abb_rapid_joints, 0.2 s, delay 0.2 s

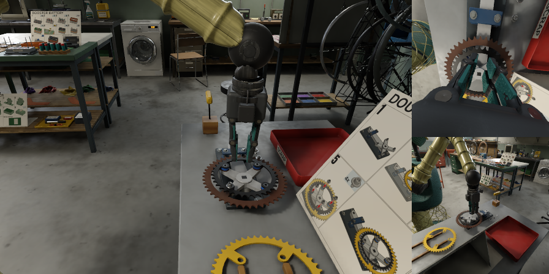R joints 144 -14 -52 116 44 -58 85, 567 -506 986, 0 0 -100, 43 -90 0, 21. Torso joints 505. Base. Camera 75 -714 1312, 74 47 -48, 53 -85 0
MoveAbsJ [143.7,-14.1,-51.5,115.8,44.1,-57.8,85.2], vmax, fine, tool0;
g_MoveTo 21.3;
Set_torso [505.2];
Set_base [0.0,0.0,0.0];

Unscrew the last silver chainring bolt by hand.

MoveAbsJ [147.7,-13.8,-54.1,124.1,43.0,-54.3,122.8], vmax, fine, tool0;
